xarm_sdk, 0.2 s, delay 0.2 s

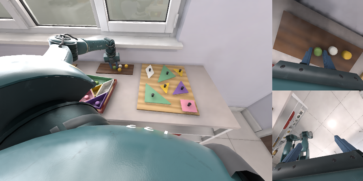R 287 -385 310, 0 0 -100, 0 -100 0, 110. L 487 618 32, 11 13 -99, 74 -67 0, 35. Base. Head 40 50. Camera 88 49 527, 49 41 -77, 64 -77 0
right.set_servo_cartesian([287.4, -385.2, 309.6, -180.0, 0.0, 0.0])
right.set_gripper_position(850)
left.set_servo_cartesian([486.5, 617.9, 31.6, -179.8, -9.9, 47.8])
left.set_gripper_position(269)
base.move(0.0, 0.0, 0.0)
head.move(39.9, 50.0)

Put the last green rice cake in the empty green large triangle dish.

left.set_servo_cartesian([486.6, 617.9, 31.8, -179.8, -9.9, 47.8])
left.set_gripper_position(223)
